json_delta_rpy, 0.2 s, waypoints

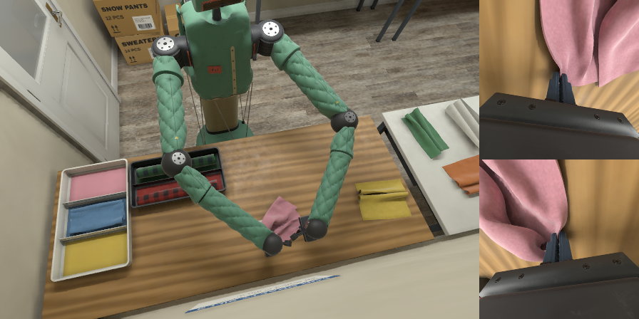R 957 19 14, -15 0 -99, 99 -1 -15, 4. L 937 212 25, -17 0 -99, -99 1 17, 4. Base. Camera 1075 -143 1272, -42 11 -90, 23 97 1

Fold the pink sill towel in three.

{"right": {"position": {"x": -4.8, "y": -2.7, "z": 13.7}, "rotation": {"roll": -0.1, "pitch": -0.9, "yaw": -0.3}, "grip": 0.00}, "left": {"position": {"x": 0.6, "y": 1.5, "z": 12.2}, "rotation": {"roll": 0.1, "pitch": -1.0, "yaw": 0.0}, "grip": 0.04}}
